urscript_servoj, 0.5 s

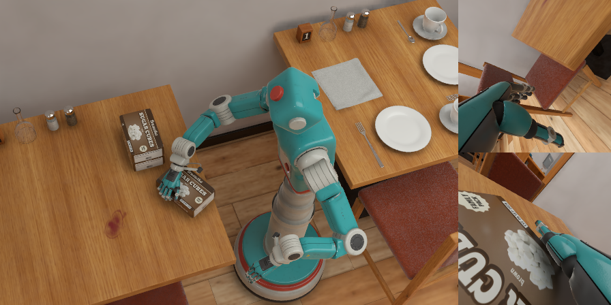R joints 54 31 -52 82 65 -46 -1, 444 -49 776, 4 28 -96, 79 57 20, 0, tips 42 63 52, 15 53 69, 3 55 73, -9 52 70, -22 46 60. L joints -20 43 32 130 49 -75 9, 275 292 794, 0 0 -100, -100 0 0, 63, tips 10 8 81, 14 -69 82, 3 -70 83, -8 -70 80, -19 -69 68. Torso joints 265. Camera 680 891 2547, -22 -50 -84, -94 33 5
servoj([0.9473, 0.5452, -0.9102, 1.4258, 1.1357, -0.8027, -0.0196]) # right
rq_move(255) # right
set_thumb([0.042, 0.063, 0.052]) # right
set_index([0.015, 0.053, 0.069]) # right
set_middle([0.003, 0.055, 0.073]) # right
set_ring([-0.009, 0.052, 0.070]) # right
set_little([-0.022, 0.046, 0.060]) # right
servoj([-0.3536, 0.7574, 0.5665, 2.2756, 0.8606, -1.3058, 0.1533]) # left
rq_move(0) # left
set_thumb([0.010, 0.008, 0.081]) # left
set_index([0.014, -0.069, 0.082]) # left
set_middle([0.003, -0.070, 0.083]) # left
set_ring([-0.008, -0.070, 0.080]) # left
set_little([-0.019, -0.069, 0.068]) # left
set_torso([0.265])

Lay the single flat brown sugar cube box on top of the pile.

servoj([0.7778, 0.7829, -0.8470, 1.8356, 0.8816, -0.9198, 0.4510]) # right
set_thumb([0.042, 0.064, 0.052]) # right
set_middle([0.003, 0.056, 0.073]) # right
set_little([-0.022, 0.043, 0.059]) # right
servoj([-0.3532, 0.7578, 0.5664, 2.2738, 0.8608, -1.3049, 0.1525]) # left
